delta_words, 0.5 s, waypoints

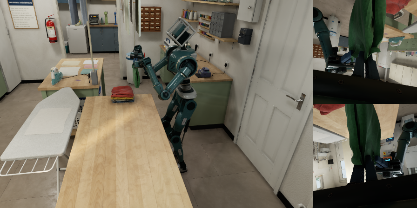R -184 566 1908, -8 47 -88, 100 6 -6, 6. L -162 564 1800, -45 47 76, -87 -6 -48, 5. Base. Camera 1790, 1 46 89, 100 -2 0

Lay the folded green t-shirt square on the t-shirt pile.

R right 0 tipaway 0 close 6 L near 1 tipaway 0 close 5 B501477500
